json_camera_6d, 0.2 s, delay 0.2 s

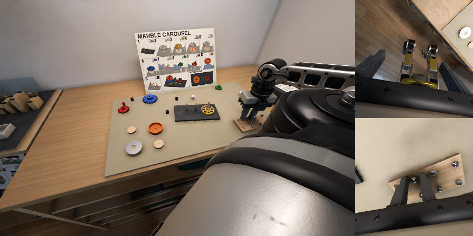R 297 -3 560, 0 70 72, 100 -5 5, 24. L -288 66 97, 0 70 72, 70 -51 50, 110. Base. Head -46 46. Camera 1230, 0 -70 -72
{"right": {"position": [0.297, -0.003, 0.560], "rotation": [-0.072, -0.713, 0.697, 0.997, -0.052, 0.050], "gripper": 0.024}, "left": {"position": [-0.288, 0.066, 0.097], "rotation": [-0.715, -0.500, 0.488, 0.699, -0.512, 0.499], "gripper": 0.110}, "base": [0.000, 0.000, 0.000], "head": [-0.798, 0.798]}

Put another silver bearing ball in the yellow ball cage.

{"right": {"position": [0.297, -0.003, 0.560], "rotation": [-0.072, -0.713, 0.697, 0.997, -0.052, 0.050], "gripper": 0.000}, "left": {"position": [-0.288, 0.066, 0.097], "rotation": [-0.715, -0.500, 0.488, 0.699, -0.512, 0.499], "gripper": 0.110}, "base": [0.000, 0.000, 0.000], "head": [-0.797, 0.798]}
